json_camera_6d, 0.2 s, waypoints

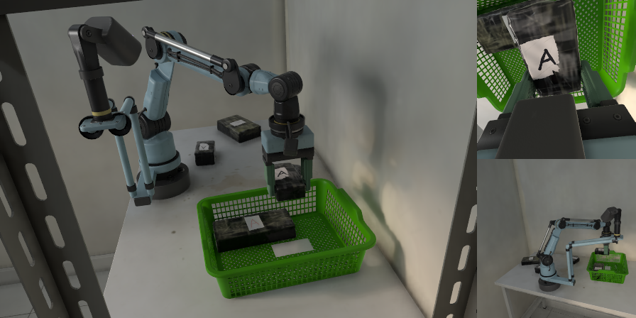R 105 56 795, 8 89 46, 99 -14 10, 65. Camera 581, -9 -89 -45
{"arm": {"position": [0.105, 0.056, 0.795], "rotation": [-0.149, -0.441, 0.885, 0.985, -0.142, 0.096], "gripper": 0.065}}

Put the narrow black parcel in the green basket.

{"arm": {"position": [0.099, 0.081, 0.749], "rotation": [-0.166, -0.438, 0.883, 0.983, -0.149, 0.111], "gripper": 0.055}}
